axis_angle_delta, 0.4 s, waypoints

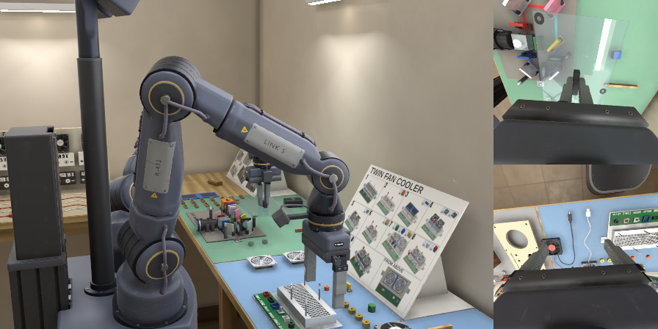R 360 -369 161, 0 0 -100, 0 100 0, 110. L 511 405 102, 1 0 -100, 100 0 1, 11. Base. Camera -62 -1230 605, 29 93 -21, 95 -30 0

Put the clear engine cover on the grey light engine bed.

right position: 0.0 0.0 0.0
left position: -7.8 5.4 -0.9; rotation: -0.07 0.99 0.09 0.3; gripper: 0.0
base: 0.0 0.0 0.0
